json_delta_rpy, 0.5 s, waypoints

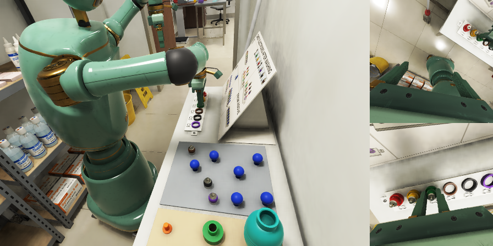R 508 -16 34, 1 -1 -100, -29 -96 0, 23. L 374 227 249, 0 0 -100, 0 -100 0, 110. Camera 410 -754 489, 2 79 -61, 99 -10 -11

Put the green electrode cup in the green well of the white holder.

{"right": {"position": {"x": 0.3, "y": 0.0, "z": -4.1}, "rotation": {"roll": 0.2, "pitch": -0.1, "yaw": -0.9}, "grip": 0.12}, "left": {"position": {"x": 0.0, "y": -0.3, "z": 0.1}, "rotation": {"roll": 0.0, "pitch": 0.0, "yaw": -0.1}}}
